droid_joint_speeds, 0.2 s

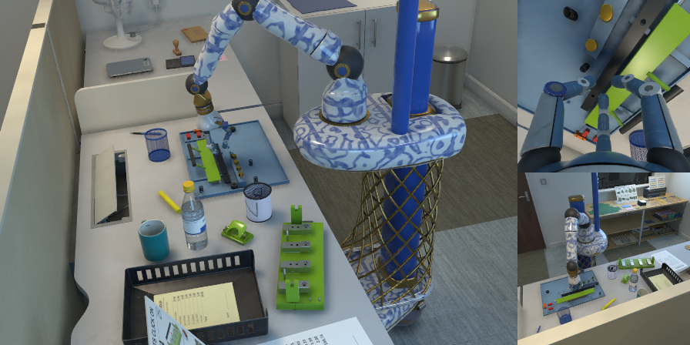R joints 28 52 3 98 -11 40 -18, 447 -212 70, -18 0 -98, 98 1 -18, 28, tips 0 -22 146, 19 11 146, -19 10 147. Torso joints 593. Base. Camera 635 1588 1106, -15 -83 -54, -97 22 -6

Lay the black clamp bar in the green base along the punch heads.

[-0.02, 0.18, -0.02, -0.07, -0.01, -0.10, 0.02, 0.81, 0.000, 0.000, 0.000, 0.000, 0.000, 0.000, 0.000, 0.000, 0.000, 0.000, 0.000, 0.000, 0.00]
